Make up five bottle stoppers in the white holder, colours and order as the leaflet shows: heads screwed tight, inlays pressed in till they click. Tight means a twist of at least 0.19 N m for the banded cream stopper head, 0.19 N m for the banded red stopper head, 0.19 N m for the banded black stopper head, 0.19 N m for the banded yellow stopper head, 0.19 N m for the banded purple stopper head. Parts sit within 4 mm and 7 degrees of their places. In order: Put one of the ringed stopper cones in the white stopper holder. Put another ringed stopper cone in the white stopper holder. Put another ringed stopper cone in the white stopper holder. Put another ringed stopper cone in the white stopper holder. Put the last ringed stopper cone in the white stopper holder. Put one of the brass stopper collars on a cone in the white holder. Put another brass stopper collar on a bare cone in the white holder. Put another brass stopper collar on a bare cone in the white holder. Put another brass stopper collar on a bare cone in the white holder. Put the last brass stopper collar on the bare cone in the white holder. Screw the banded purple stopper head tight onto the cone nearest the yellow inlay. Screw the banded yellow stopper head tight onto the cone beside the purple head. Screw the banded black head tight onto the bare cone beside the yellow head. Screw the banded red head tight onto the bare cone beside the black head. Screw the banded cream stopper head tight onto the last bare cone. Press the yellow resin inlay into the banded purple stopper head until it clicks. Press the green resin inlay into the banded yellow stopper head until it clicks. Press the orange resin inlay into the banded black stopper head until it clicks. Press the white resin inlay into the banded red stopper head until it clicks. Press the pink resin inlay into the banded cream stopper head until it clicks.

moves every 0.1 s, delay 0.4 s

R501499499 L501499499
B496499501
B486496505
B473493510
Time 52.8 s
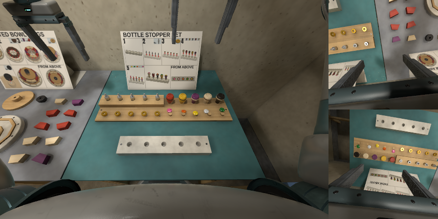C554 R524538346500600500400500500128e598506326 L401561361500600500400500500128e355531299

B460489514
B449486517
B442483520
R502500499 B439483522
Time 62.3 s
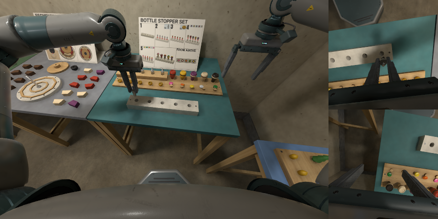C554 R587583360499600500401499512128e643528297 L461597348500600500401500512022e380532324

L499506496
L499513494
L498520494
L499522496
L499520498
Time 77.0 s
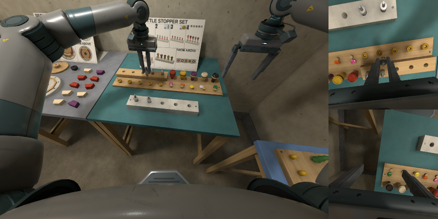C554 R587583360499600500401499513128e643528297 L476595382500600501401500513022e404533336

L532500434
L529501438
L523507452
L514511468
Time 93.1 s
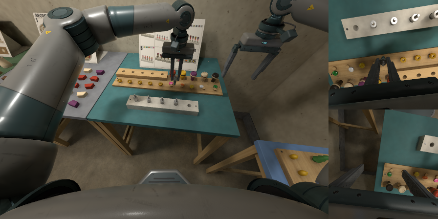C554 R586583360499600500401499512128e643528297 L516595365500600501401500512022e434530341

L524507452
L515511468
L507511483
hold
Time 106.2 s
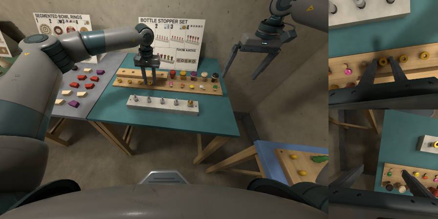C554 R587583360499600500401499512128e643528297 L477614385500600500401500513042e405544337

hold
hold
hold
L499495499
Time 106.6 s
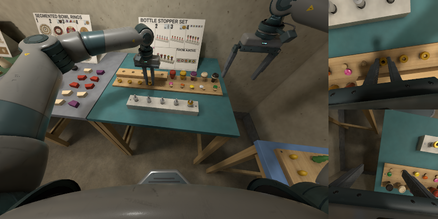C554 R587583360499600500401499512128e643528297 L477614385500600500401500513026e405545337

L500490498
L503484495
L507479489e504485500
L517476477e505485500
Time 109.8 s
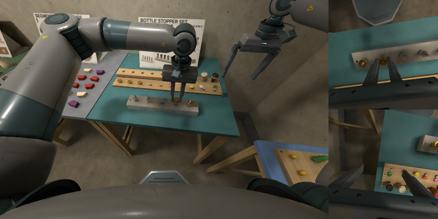C554 R586583360499600500401499512128e643528297 L513603340500600500401500513026e428534341

hold
hold
hold
hold
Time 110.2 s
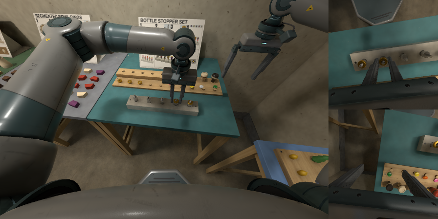C554 R586583360499600500401499512128e643528297 L513605340500600500401500513042e428535341

L499491499
L499483499e501487498
L497472501
L492466505
L479470517
L464479530
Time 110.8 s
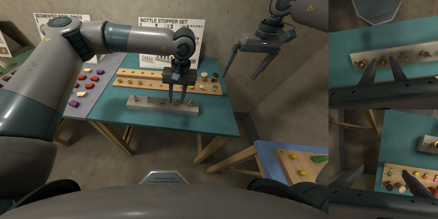C554 R586583360499600500401499513128e643528297 L513603340500600500401500513042e428534341

L452492540
L445502545
L443509547
L442513548
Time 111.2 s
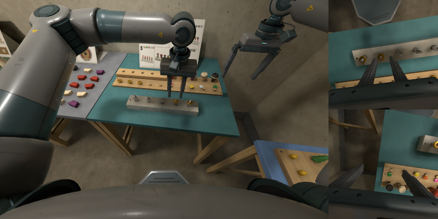C554 R586583360499600501401499512128e643528297 L509595344500600500401500513042e423529340

L442514548
L442515548
L442516548
L442516549e473511491
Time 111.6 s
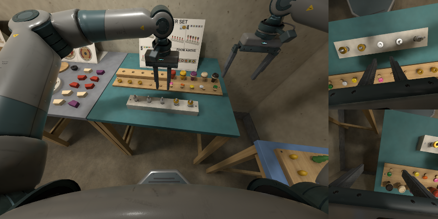C554 R587583360499600500401499513128e643528297 L493596358501600499401501513042e410532337

L443516547
L446516544
L458517534
L472518522
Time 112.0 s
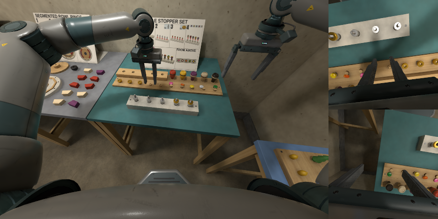C554 R587583360499600501401499512128e643528297 L478600372501600499401501513042e401536335

L485514511
hold
hold
hold
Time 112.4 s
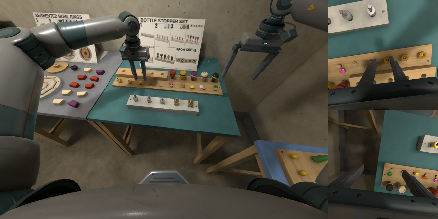C554 R587583360499600500401499513128e643528297 L462606385501600499401501513042e394540333

hold
L500504499
L501509499
L501513499
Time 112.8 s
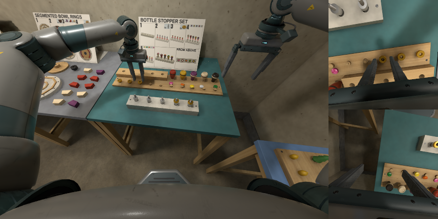C554 R587583360499600500401499512128e643528297 L460608387500600500401500513042e394541333

L501513499
L500510499
L500508499
hold
L499503499
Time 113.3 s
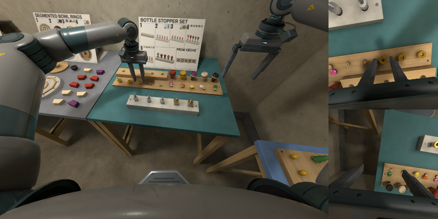C554 R587583360499600500401499512128e643528297 L460611387500600500401500513042e394542333

hold
L499500499501500500460
L499499499501500500460
L499499499500500500473
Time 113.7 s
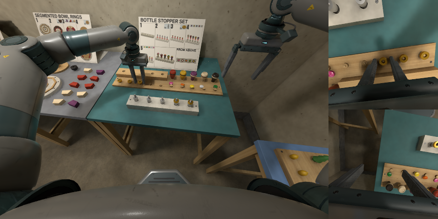C554 R587583360499600500401499512128e643528297 L461614387500600500401500513042e394544333

hold
L500499499500500500500
L500499499
hold
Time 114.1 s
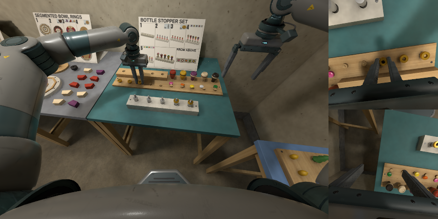C554 R587583360499600500401499512128e643528297 L460614387500600500401500513026e394544333

hold
hold
hold
L499495499
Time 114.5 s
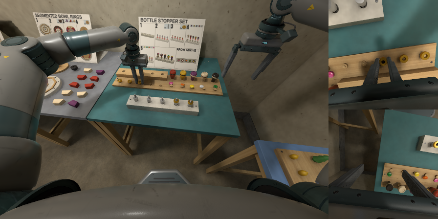C554 R587583360499600500401499512128e643528297 L461614387500600500401500513026e394544333

L499491498
L502484495
L507479490
L517475478
L527474465
L535475454
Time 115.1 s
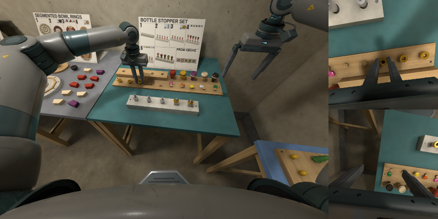C554 R587583360499600500401499512128e643528297 L460613387500600500401500513026e394544333

L540477448
L542479445
L543479444e521482506
L543480443
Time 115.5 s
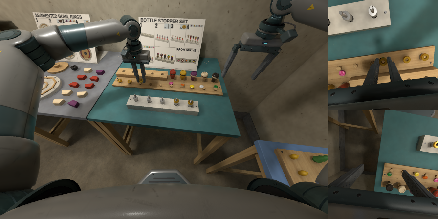C554 R587583360499600500401499512128e643528297 L466606380500600501401500513026e394540333

L543481443
L542484444
L539489448
L531497458
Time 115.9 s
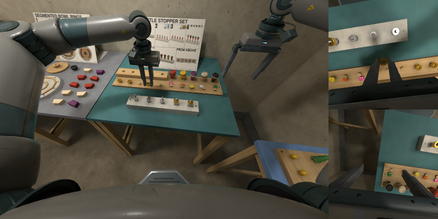C554 R587583360499600500401499512128e643528297 L479599364500600501401500513026e398536334

L522503470
L512505483
L505504491
hold
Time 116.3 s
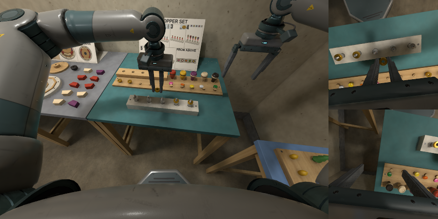C554 R587583360499600500401499512128e643528297 L492595348500600501401500513026e406530336

hold
hold
hold
L499503500
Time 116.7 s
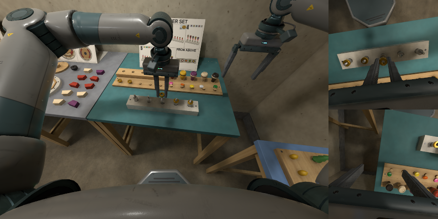C554 R587583360499600500401499513128e643528297 L496597342500600500401500513026e411530337

L499507500
L499510500
L499512500
L499513499
L499515499
L499513498
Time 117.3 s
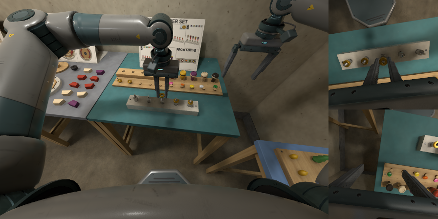C554 R587583360499600500401499512128e643528297 L496598342500600500401500513026e411532338

L499510499
L500506499
L500503499500500500516
hold
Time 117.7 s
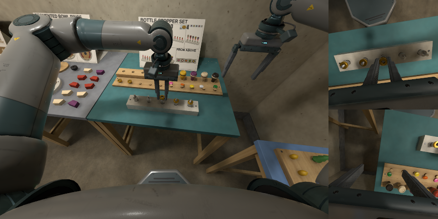C554 R587583360499600500401499512128e643528297 L496602342500600500401500513026e411534338

hold
hold
hold
hold
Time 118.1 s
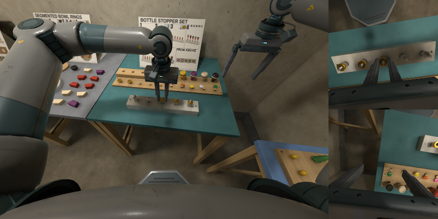C554 R587583360499600500401499512128e643528297 L496604342500600500401500513027e411535338

L499491499
L498483499
L496472501
L492467505e495479495
L479470517
L465479530
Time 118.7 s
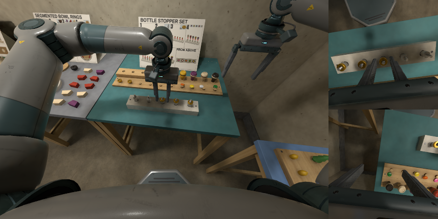C554 R587583360499600500401499513128e643528297 L496604342500600500401500513042e411535338

L453491540
L446502546
L443510548
L443514548
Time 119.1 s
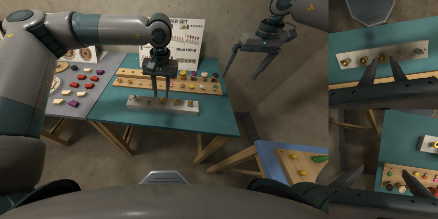C554 R586583360499600501401499512128e643528297 L493595345500600500401500513042e407529336

L443515548
L443515548
L443515548e477512490
L443515548e482511492
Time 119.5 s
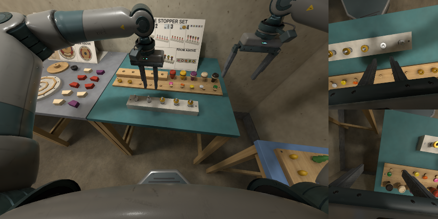C554 R587583360499600500401499512128e643528297 L478595359500600500401500513042e395533332

L444516547e485510493
L447516544
L459517534
L473518522
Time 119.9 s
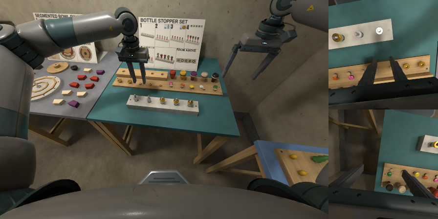C554 R587583360499600501401499512128e643528297 L461600374500600500401500513042e387538329

L486514510
L494508504
hold
hold
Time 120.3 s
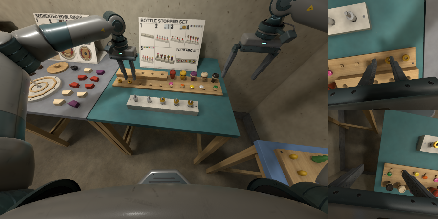C554 R587583360499600500401499512128e643528297 L446606387501600499401501513042e384541328

hold
hold
hold
L500499499
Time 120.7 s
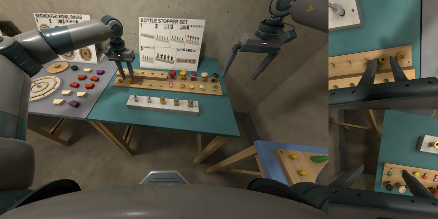C554 R587583360499600500401499512128e643528297 L444609389500600500401500513042e384542328

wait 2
L501504499
L502509499
L502513499
L501514499
L500512499
L499509499
hold
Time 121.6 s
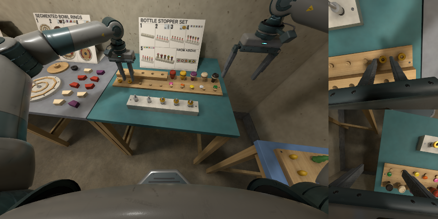C554 R587583360499600500401499512128e643528297 L444610389500600500401500513042e384543328

L500502499
hold
L500500499500500500460
L500499499500500500460
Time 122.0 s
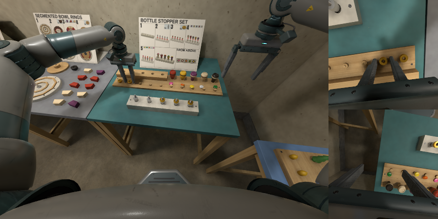C554 R587583360499600500401499512128e643528297 L444614389500600500401500513042e384545328

L499499499500500500465
hold
hold
hold
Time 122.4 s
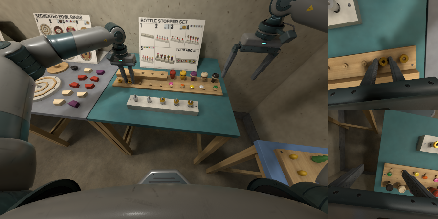C554 R587583360499600500401499512128e643528297 L444615389500600500401500513026e384545328

L500495499
L500491498
L503484495
L507479490
L516475478
L525474465
L534476454
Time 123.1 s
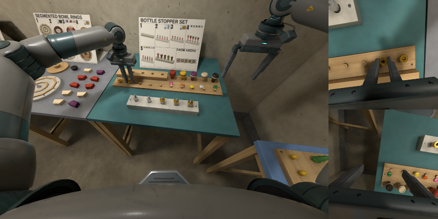C554 R587583360499600500401499512128e643528297 L444614389500600500401500513026e384545328

L539477448
L542479445e508487503
L542479444e513484505
L543480444
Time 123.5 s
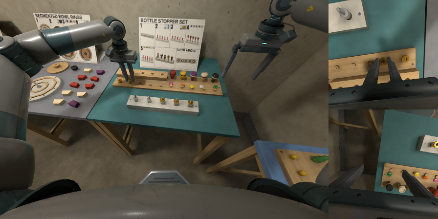C554 R587583360499600500401499512128e643528297 L448607384500600501401500513026e384542327

L542481443
L542484444
L539489447
L531497458
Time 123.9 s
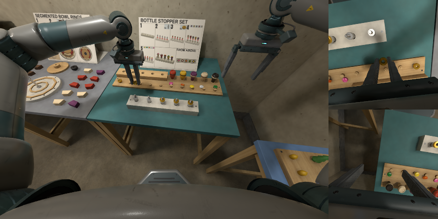C554 R587583360499600500401499513128e643528297 L462600366500600501401499513026e387535328

L522504471
L512506483
hold
hold
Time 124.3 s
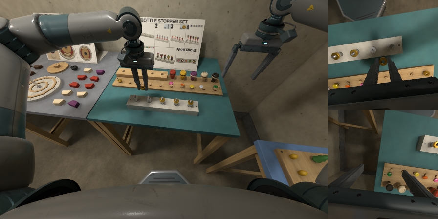C554 R587583360499600500401499512128e643528297 L475595350499600501401499513026e393532331

hold
hold
L499499499
hold
